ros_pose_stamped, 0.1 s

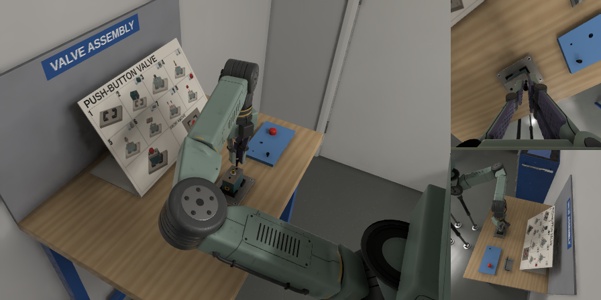R 632 -241 968, 0 -1 -100, -51 -86 1, 9. Base. Camera 340 411 1628, 33 -67 -67, -88 -47 3
pose: {position: {x: 0.6322, y: -0.2408, z: 0.9684}, orientation: {x: 0.964, y: -0.266, z: 0.002, w: 0.004}}
gripper: {position: 0.0087}
base: {forward: 0.0000, left: 0.0000, turn_left: 0.000}

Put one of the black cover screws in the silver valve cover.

pose: {position: {x: 0.6322, y: -0.2421, z: 0.9633}, orientation: {x: 0.964, y: -0.267, z: 0.001, w: 0.002}}
gripper: {position: 0.0000}
